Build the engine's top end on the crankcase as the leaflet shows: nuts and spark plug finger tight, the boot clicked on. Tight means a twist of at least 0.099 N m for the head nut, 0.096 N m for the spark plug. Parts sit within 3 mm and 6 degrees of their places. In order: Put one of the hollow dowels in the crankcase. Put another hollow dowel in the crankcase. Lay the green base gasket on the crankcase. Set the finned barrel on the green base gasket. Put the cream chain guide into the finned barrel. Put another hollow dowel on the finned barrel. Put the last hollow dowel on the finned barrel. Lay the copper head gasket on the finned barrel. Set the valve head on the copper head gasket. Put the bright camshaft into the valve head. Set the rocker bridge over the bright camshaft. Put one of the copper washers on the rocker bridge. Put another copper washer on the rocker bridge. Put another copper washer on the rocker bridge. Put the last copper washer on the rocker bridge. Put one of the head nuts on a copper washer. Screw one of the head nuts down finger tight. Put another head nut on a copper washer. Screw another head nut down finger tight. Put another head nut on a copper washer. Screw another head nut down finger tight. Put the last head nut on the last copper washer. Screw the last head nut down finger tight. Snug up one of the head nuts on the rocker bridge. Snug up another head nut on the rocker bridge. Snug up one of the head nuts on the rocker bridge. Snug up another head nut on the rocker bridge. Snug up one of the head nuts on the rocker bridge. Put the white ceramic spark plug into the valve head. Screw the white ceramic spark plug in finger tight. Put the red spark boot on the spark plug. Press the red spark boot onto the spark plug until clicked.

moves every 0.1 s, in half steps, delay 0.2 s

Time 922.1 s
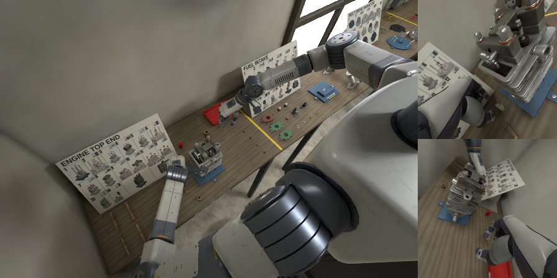C558 R516701396500600500403500475016t523525625i521567626m507544574r490540566l479539560e610610406 L464716340500600500521500402014t515474624i515433626m506456574r490460566l479461560e463643237

R507532521500492500500 L504508502
R504524516500494500500 L503506500
R503516511500496500500 L500504500
R501510507 L500502500
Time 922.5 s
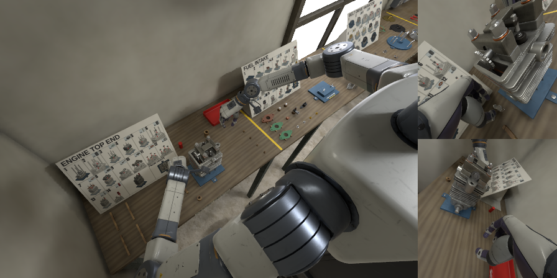C558 R518708401500600500405500469016t523525625i521567626m507544574r490540566l479539560e609618403 L465718341500600500521500402014t515474624i515433626m506456574r490460566l479461560e464644238

L500502500
hold
hold
hold
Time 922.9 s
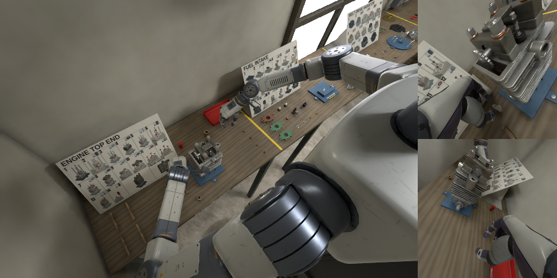C558 R518710402500600500405500468016t523525625i521567626m507544574r490540566l479539560e609620402 L465718341500600500521500402014t515474624i515433626m506456574r490460566l479461560e464645238

R493494496497498506500 L500502500
R489488491493498510500 L500506500
R483482488488500514500 L500512500
R482480487487500518500 L500516500
R479478487487500518500e513520490 L500520500
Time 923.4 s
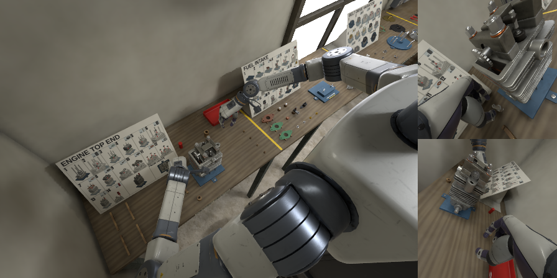C558 R516708401496600497406495467016t523525625i521567626m507544574r490540566l479539560e610621401 L465719341500600500521500402014t515474624i515433626m506456574r490460566l479461560e464645238

R482480487488500517500e510518490 L500522500500498500500
R483484491490500513500e506514494 L501522501
R489490494493500510500e504514493 L500518503
R493494496494500506500 L499514501
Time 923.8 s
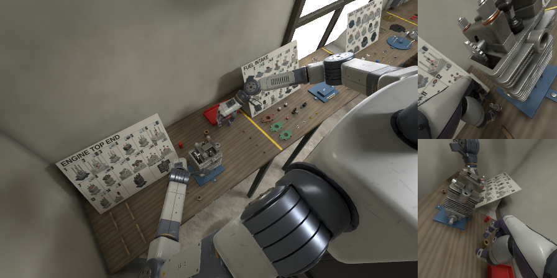C558 R512704398485598489407482468016t523525625i521567626m507544574r490540566l479539560e612625400 L465723341500600500521500402014t515474624i515433626m506456574r490460566l479461560e465646239

R494494494496500504500 L499508501
hold
R499498499
hold
